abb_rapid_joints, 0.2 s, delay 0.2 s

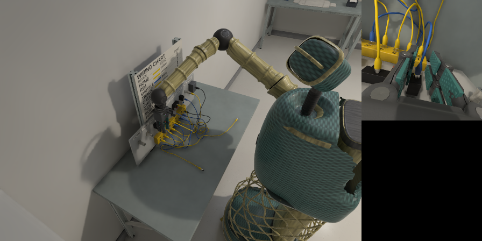R joints 118 15 62 97 -63 -69 74, 714 93 186, 0 0 -100, 6 100 0, 26. Torso joints 599. Base. Camera 192 824 1109, 35 -63 -70, -90 -44 -5
MoveAbsJ [118.1,14.9,62.3,96.6,-63.4,-69.2,73.8], vmax, fine, tool0;
g_MoveTo 25.8;
Set_torso [598.5];
Set_base [0.0,0.0,0.0];

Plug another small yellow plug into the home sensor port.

MoveAbsJ [118.8,14.9,62.5,97.0,-62.9,-69.5,73.9], vmax, fine, tool0;
g_MoveTo 27.3;
Set_base [-0.1,0.0,0.0];
